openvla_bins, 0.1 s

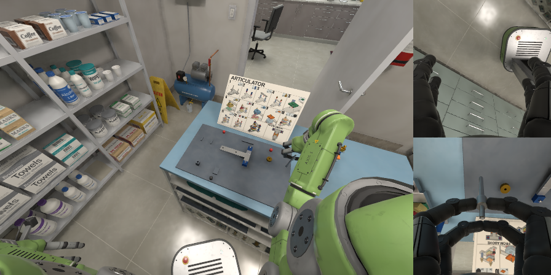R 378 77 665, 5 45 89, -96 -23 17, 9, tips 18 -12 130, 18 12 130, -18 7 130, -18 -5 130. L -485 379 475, 0 64 77, 98 -13 11, 126, tips 18 74 147, 18 -74 147, -18 -74 147, -18 74 147. Base. Head -10 50. Camera 693, 0 -64 -77

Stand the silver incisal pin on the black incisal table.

147 130 127 128 130 131 0 128 128 128 128 128 128 128 128 128 128 128 128 128 128 128 128 128 128 255 128 128 128 128 128 128 128 128 128 128 128 128 128 128 128 128 128
